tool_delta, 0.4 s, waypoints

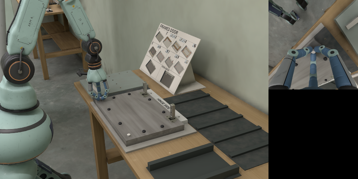R -196 659 1390, 5 100 1, 78 -4 62, 8, tips 0 -11 146, 10 6 146, -12 7 146. Base. Camera 699, -2 41 91, 100 5 0

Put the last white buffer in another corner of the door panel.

R499500502500500500492t500506497i490496495m510496495 B500500500
